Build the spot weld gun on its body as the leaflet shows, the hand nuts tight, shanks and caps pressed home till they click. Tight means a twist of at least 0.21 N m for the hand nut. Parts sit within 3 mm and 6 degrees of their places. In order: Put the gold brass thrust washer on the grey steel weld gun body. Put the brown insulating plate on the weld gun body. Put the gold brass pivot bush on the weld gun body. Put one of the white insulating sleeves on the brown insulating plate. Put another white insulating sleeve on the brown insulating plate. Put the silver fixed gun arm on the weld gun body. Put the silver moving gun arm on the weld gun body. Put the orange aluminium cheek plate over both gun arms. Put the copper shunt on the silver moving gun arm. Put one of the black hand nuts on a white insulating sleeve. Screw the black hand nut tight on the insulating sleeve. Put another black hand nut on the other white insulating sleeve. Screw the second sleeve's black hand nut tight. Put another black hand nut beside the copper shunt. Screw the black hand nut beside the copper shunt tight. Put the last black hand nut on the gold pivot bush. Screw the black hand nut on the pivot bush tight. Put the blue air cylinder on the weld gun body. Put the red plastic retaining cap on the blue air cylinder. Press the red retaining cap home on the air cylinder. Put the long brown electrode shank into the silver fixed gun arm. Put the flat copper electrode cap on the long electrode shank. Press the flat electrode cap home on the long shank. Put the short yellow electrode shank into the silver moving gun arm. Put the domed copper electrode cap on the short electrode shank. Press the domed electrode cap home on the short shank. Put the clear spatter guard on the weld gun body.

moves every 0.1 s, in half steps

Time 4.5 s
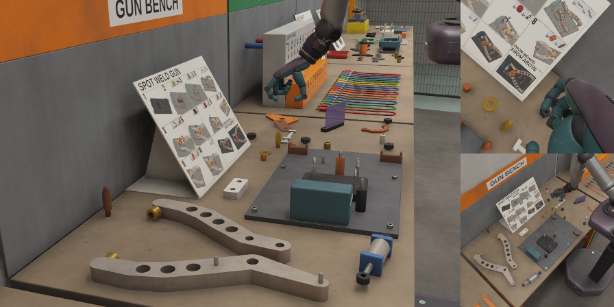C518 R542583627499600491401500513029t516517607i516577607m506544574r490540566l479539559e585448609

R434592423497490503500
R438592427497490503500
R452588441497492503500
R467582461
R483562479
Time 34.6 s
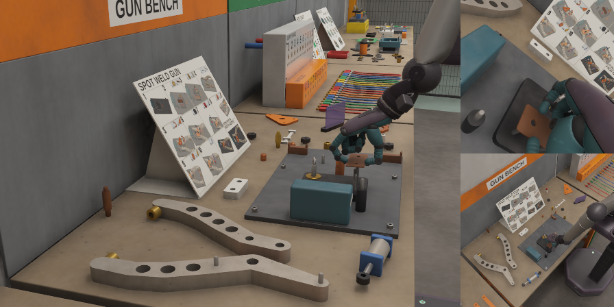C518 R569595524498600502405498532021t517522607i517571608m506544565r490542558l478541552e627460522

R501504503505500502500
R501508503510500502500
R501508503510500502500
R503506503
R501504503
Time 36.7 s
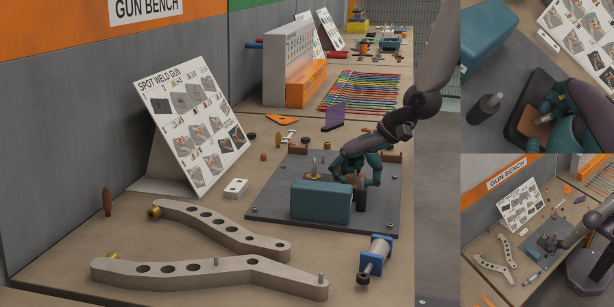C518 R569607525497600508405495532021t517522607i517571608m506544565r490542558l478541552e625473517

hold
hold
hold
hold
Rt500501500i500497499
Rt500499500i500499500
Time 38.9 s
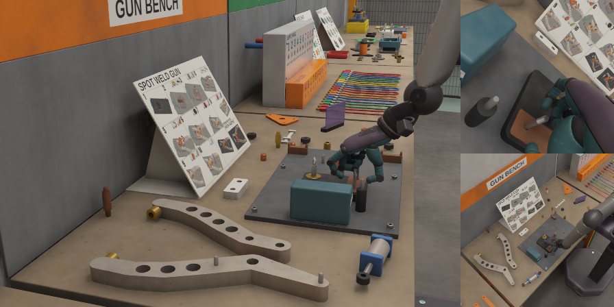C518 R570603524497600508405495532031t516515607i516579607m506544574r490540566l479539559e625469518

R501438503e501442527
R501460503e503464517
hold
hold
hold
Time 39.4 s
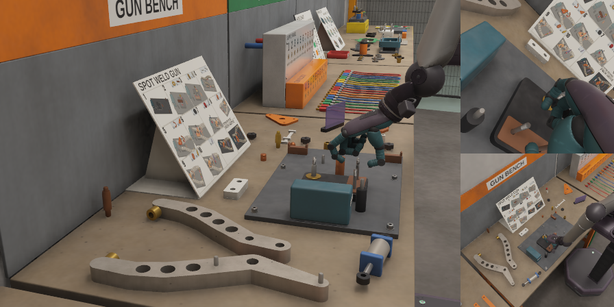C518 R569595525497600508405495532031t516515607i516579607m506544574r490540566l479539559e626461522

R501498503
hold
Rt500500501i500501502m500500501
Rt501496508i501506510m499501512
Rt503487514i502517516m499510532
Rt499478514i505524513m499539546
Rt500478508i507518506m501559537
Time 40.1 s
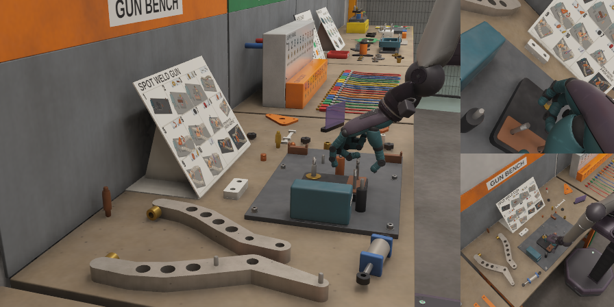C518 R569595525497600508405495532057t518503621i518597623m505554607r490540566l479539559e626461522

Ri503508502m501545519
Rt499493500i503501501m501526503
Ri502501500m500511500
hold
R501494503t499512501i501493501m500490500
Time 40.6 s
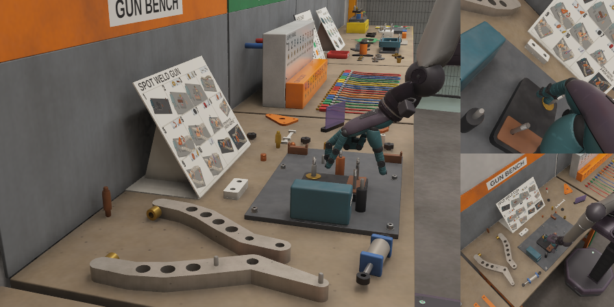C518 R569595525497600508405495532096t516488623i523605624m506604626r490540566l479539559e626461522

R502476510t500516501i500488501m500489500
R500460524t500515501i500487501m500489500
R500460550498500499500t500512500i500489500m500489500
R498470578t500513500i500489500m500488500e519478506
R496482603496500498500t500513500i500490500m500488500e526496492
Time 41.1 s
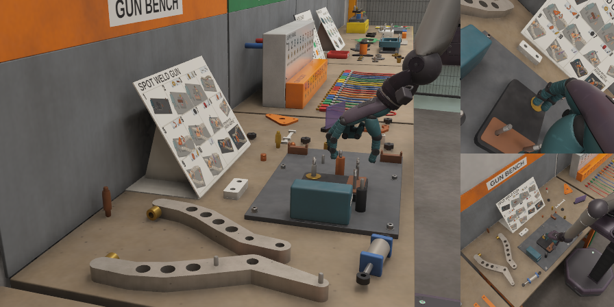C518 R569590531497600507405495531063t515509624i524587626m506587626r490540566l479539559e627456524

R496488623t500512500i500489500m500488500e497498503
R498492639i500489500m500489500e442488531
R498496648496502498500t500502500i500495500m500494500
R497496650t500502500i500495500m500497500
R499498646495500498500t500503499i500497499m500498499
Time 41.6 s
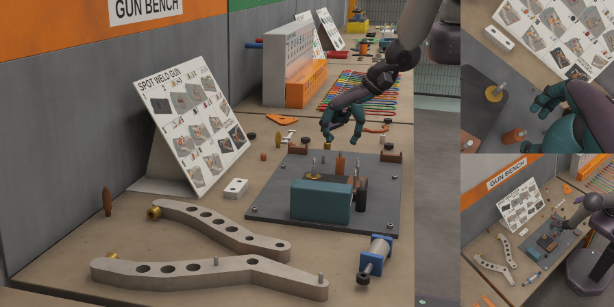C518 R568588558498600506405496532039t515520624i524575626m506573626r490540566l479539559e615453532

R500496644495498498500t500501500i500497500m500499500
R500496644495498498500t500505499i500496499m500497499r500500499
R503496646t500499500i500500501m501500500r500500501
R508496646495500498500i500501500m500501500r500500501
R515498644
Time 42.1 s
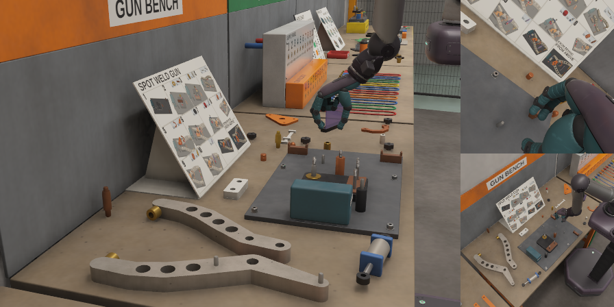C518 R567587587499600503405499532034t515522624i524572626m506572625r490540566l479539559e591452557

R519502640495500498500m500501500
R523518622e437532614
R520536598r500500499
R516554564
R509560539
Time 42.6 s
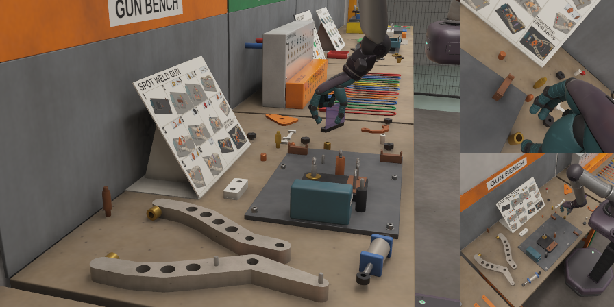C518 R570592609501600500405500532036t515521624i524572625m506573625r490540566l479539559e578459579

R507546518
R505526509
hold
hold
hold
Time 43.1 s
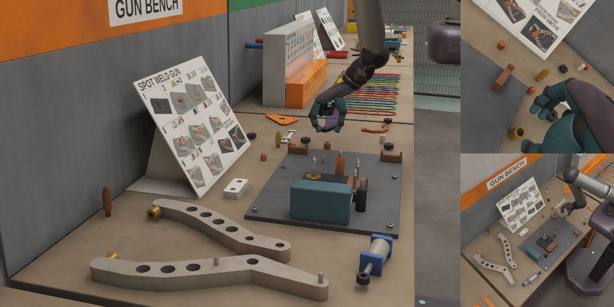C518 R571598612501600500405500532036t515521624i524572625m506573625r490540566l479539559e574466581

hold
R502518501499500502500
R502534501
R502542501
R502538501
R502538501
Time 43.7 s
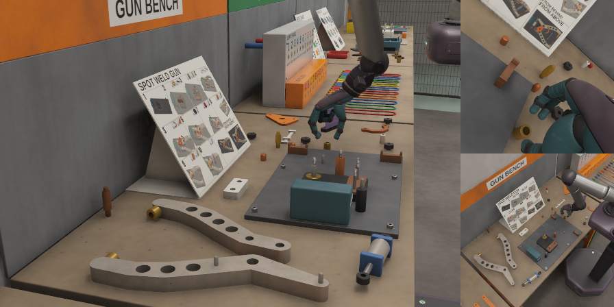C518 R570604612500600500405500532036t515521624i524572625m506573625r490540566l479539559e572472581

R502538501
R502528501
R502516501
hold
hold
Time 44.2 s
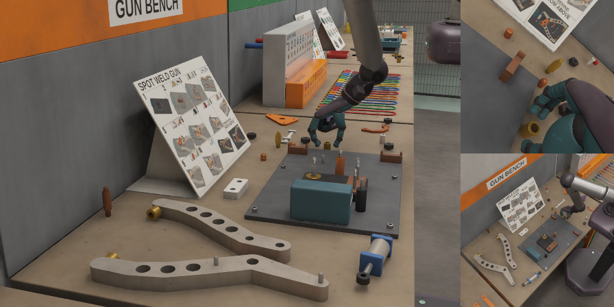C518 R570609611500600500405500532036t515521624i524572625m506573625r490540566l479539559e570478581

hold
Rt500504500i500495500m500495500
R504500502
Ri500495500
Rt500503500i500495500m500495500
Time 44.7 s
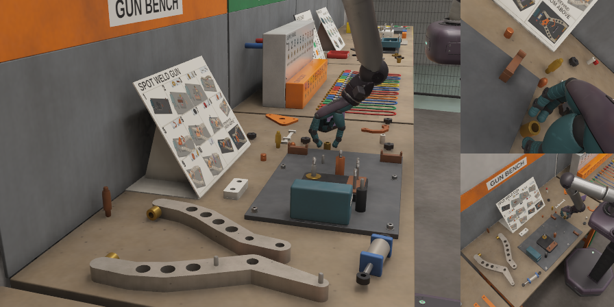C518 R570609612500600500405500532028t515525624i524567625m506568625r490540566l479539559e570478581

R502500501t500503500i500495500m500495500
Ri500495500
Rt500503500i500495500m500495500
Rt500503500i500495500m500495500
Rt500503500i500495500m500495500
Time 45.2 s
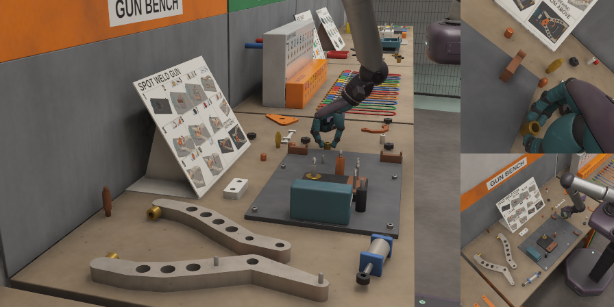C518 R570609611500600500405500532016t515529624i524559626m506560625r490540566l479539559e570478581

Rt500504500i500494500m500495500
Rt499499500i500494500m500499500
Rt500503499i499498499m500499499
Rt501510498i499497498m500496498r500500498l500500499
Rt502517495i498495497m499494497r500500497l501500497
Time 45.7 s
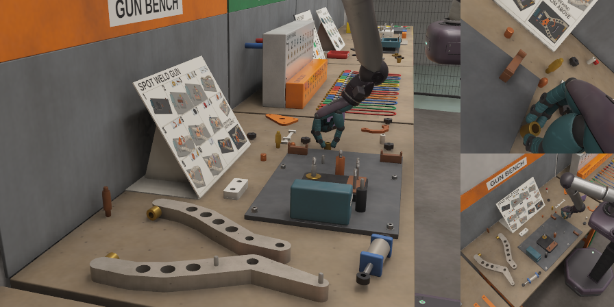C518 R570609611500600500405500532012t515530624i524557625m506558625r490540565l478539559e570478581

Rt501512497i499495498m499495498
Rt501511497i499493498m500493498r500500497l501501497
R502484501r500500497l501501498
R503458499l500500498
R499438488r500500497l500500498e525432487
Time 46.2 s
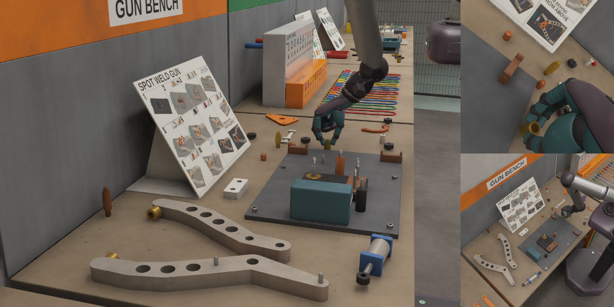C518 R570607611500600500405500532011t516531624i524556626m507558626r490540561l479540555e570476581

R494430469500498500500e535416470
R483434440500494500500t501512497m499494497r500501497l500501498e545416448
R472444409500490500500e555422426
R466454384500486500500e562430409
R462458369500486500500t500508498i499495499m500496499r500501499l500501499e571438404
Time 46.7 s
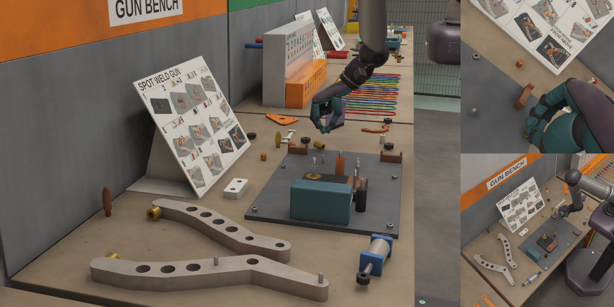C518 R565594596500600500404500527000t516541622i523551624m506552623r490541558l479541552e579460571

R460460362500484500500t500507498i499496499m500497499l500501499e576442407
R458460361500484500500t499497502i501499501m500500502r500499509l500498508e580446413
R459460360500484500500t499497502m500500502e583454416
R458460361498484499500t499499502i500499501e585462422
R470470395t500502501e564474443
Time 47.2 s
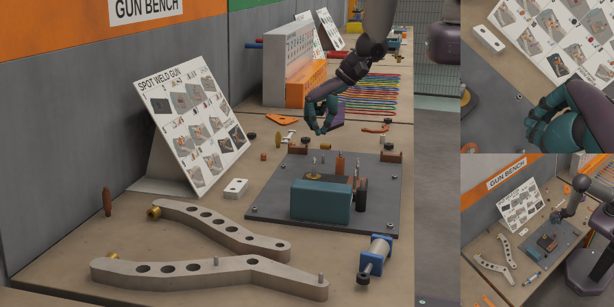C518 R557587569500600500401500516000t515539624i524551626m506551625r490540566l478539560e595450553

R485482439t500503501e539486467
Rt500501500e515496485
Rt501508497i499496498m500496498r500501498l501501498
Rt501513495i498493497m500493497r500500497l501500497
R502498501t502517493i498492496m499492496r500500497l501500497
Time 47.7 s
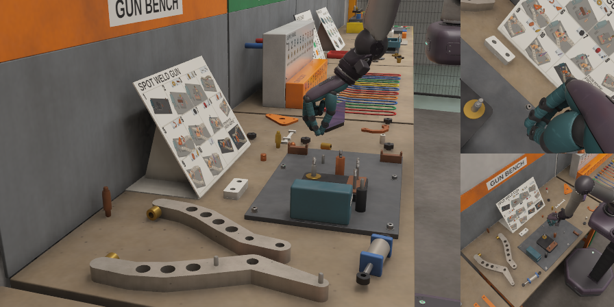C518 R555585563500600500401500514000t515542624i523549625m506549625r490540564l479539558e600448549

Rt501508497i499496498m500497499l501500498
Rt501505498i500501500m499496498r500500498
Rt500491502i502514503m499491490l500501499
Rt499472504i498535504m498487472r500500501l500501500
Rt498459502i495545501m499492459l500500502
Rt500460499i491541496m501502462r500501503l500499502
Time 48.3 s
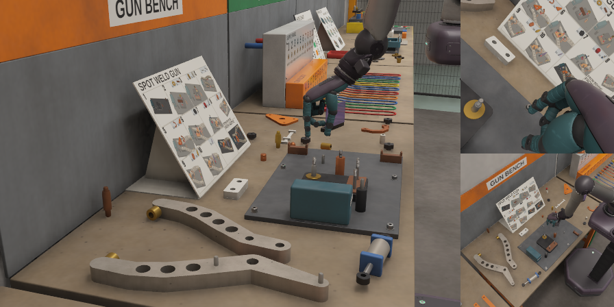C518 R555585563500600500401500514026t514519627i523582629m504537597r490540563l479540557e600448549

Rt501472496i493522495r500500502l500499502
Rt501483496i496512496m501503494r500500502l500500502
Rm501502497
Rl500500501
R503494503t500512501i499491501m500501498
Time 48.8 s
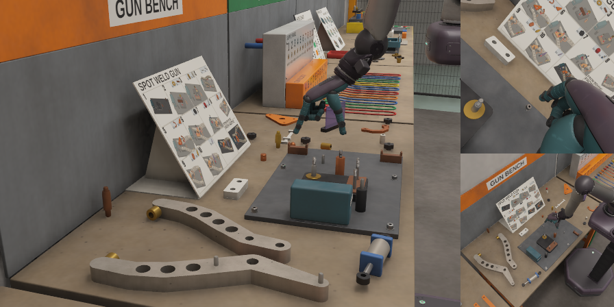C518 R555585563500600500401500514070t515489623i516603625m506543575r491540566l479539560e600448549

R505478509498496499500t500517501i499488500
R506468520496492498500t500515501
R512472538491482496500t500512500i500496498
R514486557485472494500t500513500i500492499
R518500569480464491500t500513500i500487500
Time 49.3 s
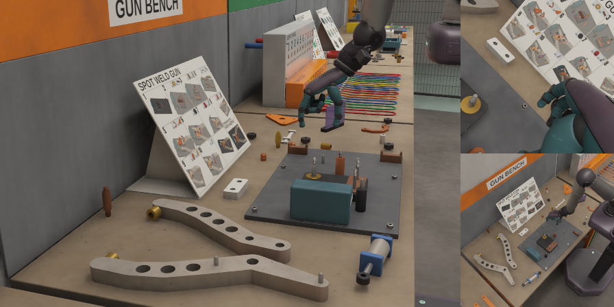C518 R557581568502600497400503506041t515510624i515589625m506544574r491540566l479539560e596443561

R519510576476460489500t500510500i500487500
R523514578474458491500t500502500i500495500
R524518580474458491500t500501500i500495500
R524518580474458491500t500501500e486526706
R521518581475458491500t500500499i500498500e504532699
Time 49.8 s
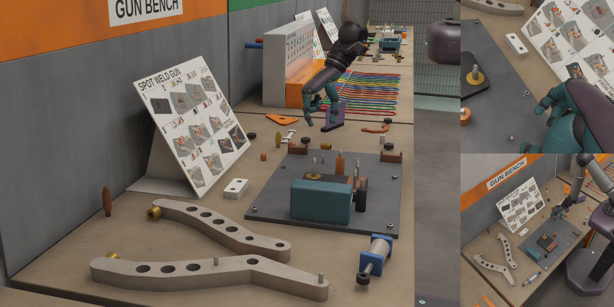C518 R560584582512598483403508477026t515518624i515575625m506543574r491540566l479539560e586444601

R523518582475458491500t500507499i500493499m500500499r499500499l500500499e518538683
R522520584475458491500t500501500i500499500m501500500r499500500l501500500e519542650
R521522586476458489500t500507499i501493499m500500499r500500499l500500499e510546607
R522522584478458490500t500498501i500502501m500500501r500500501l500500501
R525524583479458488500
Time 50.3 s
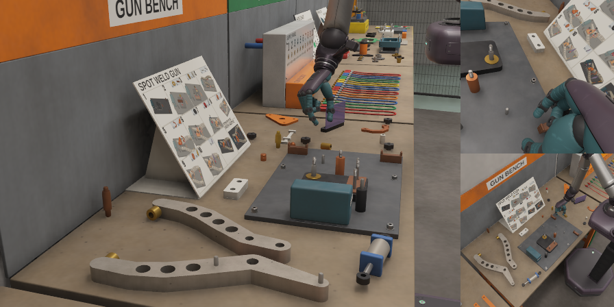C518 R563588598524593472414507450018t515523624i516570625m506543573r490540565l479539559e588452628

R527524582477456488500
R525522581477456488500t500499500
R525524581477456488500
R524528579479458488500
R523536571481462489500
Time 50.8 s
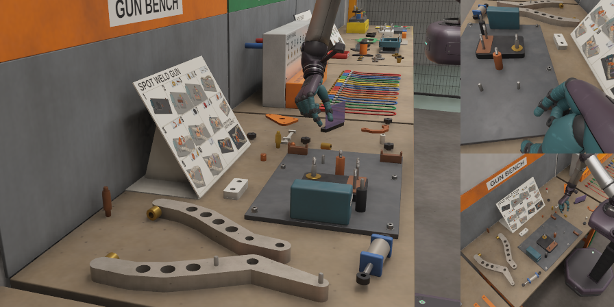C518 R568592614540586468433503426023t515520624i515573626m506543574r490540566l478539560e583466634

R518546554486472492500
R511548533492482494500
R508536517495490498500
hold
hold
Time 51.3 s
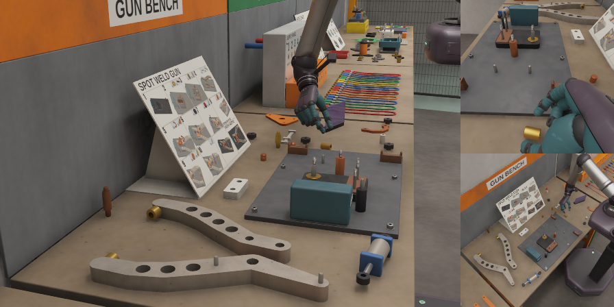C518 R571600621547582468444500417023t515520624i515573626m506543574r490540566l478539560e580478637

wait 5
R501498498
hold
hold
hold
R500510491500496500500
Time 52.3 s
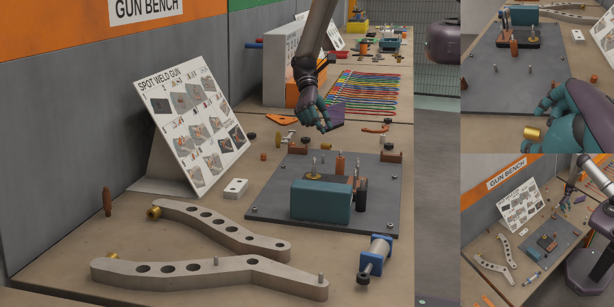C518 R570600621547582468444500417023t515520624i515573626m506543574r490540566l478539560e580479637

R498518486501490498500e491518491
R495526481501486498500
R495528481503486499500
R496528485502490501500
R500528491
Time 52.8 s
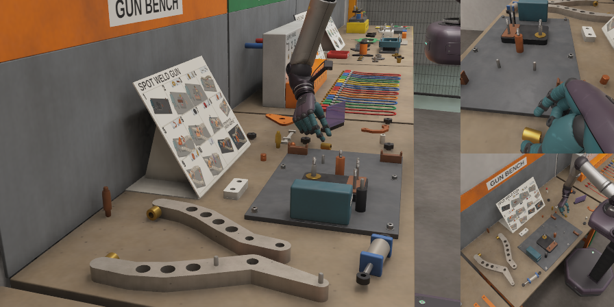C518 R570605618550582472450501413023t515520624i515573626m506543574r490540566l478539560e578483635

R501528498
R503528499
R503530499
R502528501
R502520501
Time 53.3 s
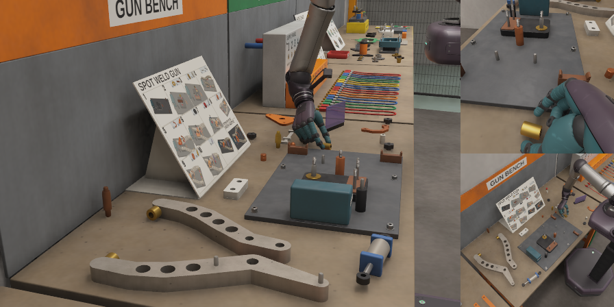C518 R569611618550582472451501413023t515520624i515573626m506543574r490540566l478539560e577489635

hold
hold
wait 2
R503500499t500505500i500494500
R503502499
Rt500505500i500494500
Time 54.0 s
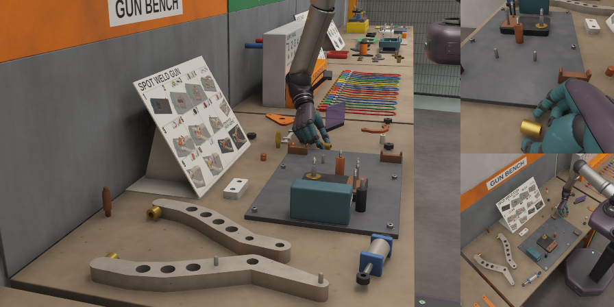C518 R569612618550582473451501413020t515522624i515571626m506543574r490540566l478539560e576490635

Rt500504500i500493500
Rt500504500
Rt500504500i500492499
Rt500504500i501492499
Rt500504500i501493500
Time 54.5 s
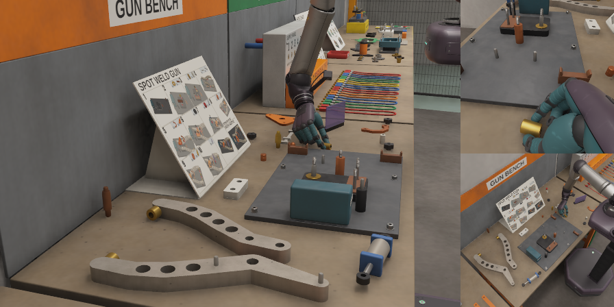C518 R569612618550582472451501413008t516529625i516561626m506543574r490540566l478539560e576490635

Rt499502500i500499500
Rt499504498i500496498m500500499r500500499l500500499
Rt500509497i501492496m500500497r500500497l501500497
Rt501512496i502488495
Rt500509498i501493498m500500497r500500497l501501497
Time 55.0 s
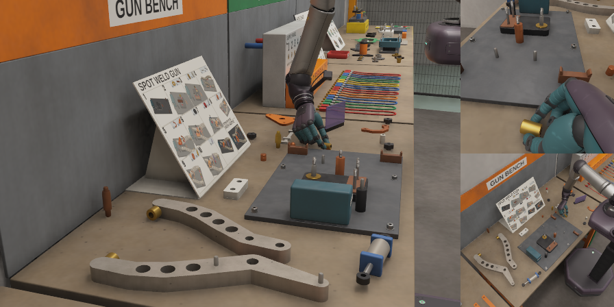C518 R569613618550582473451501413006t516530624i516559625m506544572r490540564l479539558e576490635

Rt499505499i500497499m500500497r500500497l501500497
R502494501m500500497r500500497
R501474498t500505499m500500497r500500497l500500498
R500450496501500503500i501495499m500500497r500501498
R497434481505500509500e509424489
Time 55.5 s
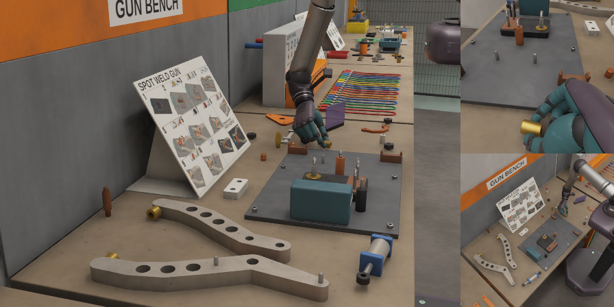C518 R569611618550582473451501413007t515530624i516560625m506544568r490540560l479539555e577487635

R495430463512500518500
R491442441516502529500
R488454427520502535500
R489466421522502538500
R488472418526502540500
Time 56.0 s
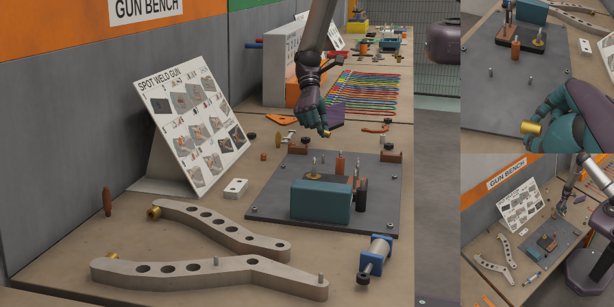C518 R566599607533592481450501413007t515530624i516560625m506544567r490541560l479540554e580468630

R489474416525502542500r500501499l500501499e534436506
R490476419526502540500t501507498i500494498m500501499e539452526
R491478431522500534500t502508498i501492497m500501498r500501498l500501498e540472544
R495482443520500529500t501509498i501491497m500501497e537492554
R495482452515500524500t501510498i501490497r500501498l500501498e529502548
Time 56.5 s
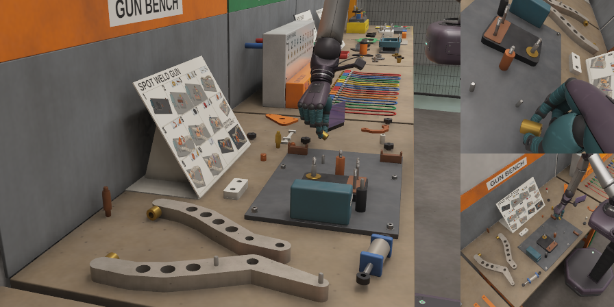C518 R562595592508600497449502414007t516530624i516559625m507545565r490542558l478541552e587459635

R499484452514500524500t500506499i501495499e508496508
R499486447515500524500t500504499i500496499m500500501r499501500l501500500e477478438
R496486444517500527500m500499502l501499501e458466377
R490486439521500531500r500500502l501499502e453464335
R485482434523502536500
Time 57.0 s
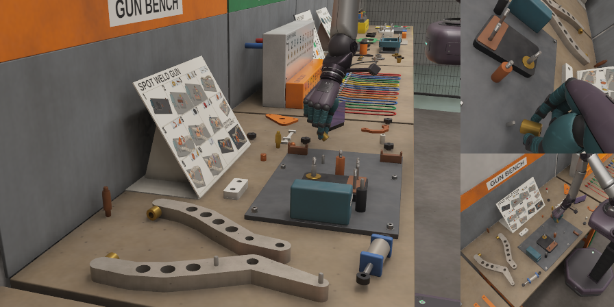C518 R561593581491599507448501414007t516530624i516560625m507544565r490542558l479541552e584455623

R483480429526502540500t501506498i501494498l500500501
R483478425527504543500t501507498i501493498r500500499
R484478423529504543500t500509498i501492497m500501499l500501499
R485480421528502545500t500510498i501491497m500501498r499501498l500501498
R485480419528502545500t501511497i502489496
